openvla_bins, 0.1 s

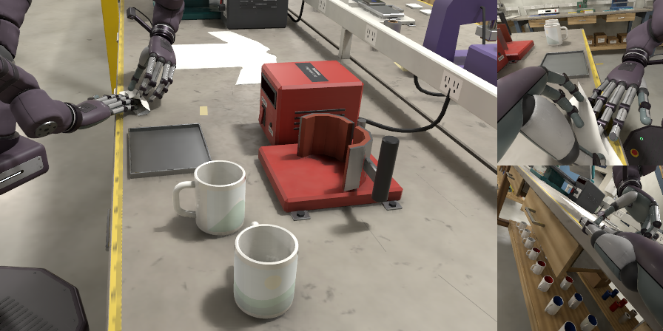R -364 -66 1189, 8 55 83, 43 -77 47, 32, tips 61 118 83, 27 159 110, 4 171 117, -18 161 111, -41 136 96. L -281 -191 1215, -47 88 8, -45 -31 84, 63, tips 15 7 140, 21 -91 141, 4 -50 141, -12 -92 136, -28 -94 121. Camera 1366, 3 -86 -50

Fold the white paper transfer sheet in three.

128 128 128 128 128 128 68 128 128 128 128 128 128 128 128 128 128 128 128 128 128 128 127 129 128 127 128 125 141 128 128 128 128 128 128 128 128 128 128 128 128 128 128 128
